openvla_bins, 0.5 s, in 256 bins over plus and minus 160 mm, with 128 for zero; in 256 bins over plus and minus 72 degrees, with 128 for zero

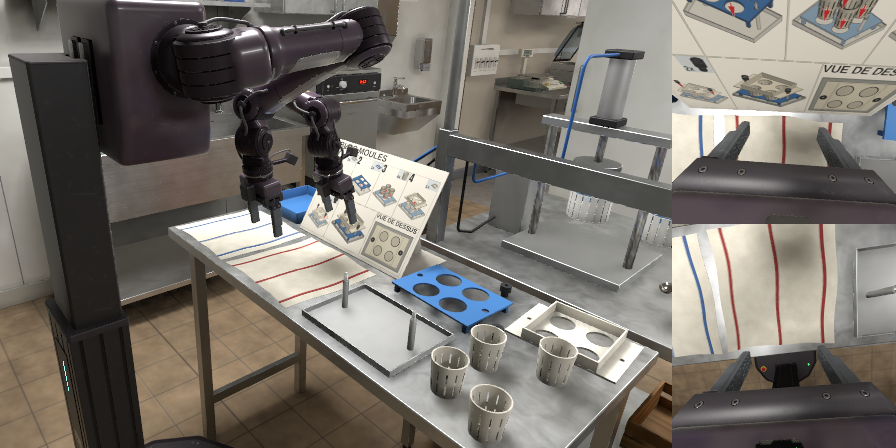R -166 1 1225, 7 88 47, 63 33 -71, 90. L 12 -30 1390, 20 81 55, 63 33 -71, 92. Base. Camera 1501, 4 -92 -39

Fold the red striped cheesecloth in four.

120 175 151 128 128 128 74 125 169 143 128 128 128 74 128 128 128
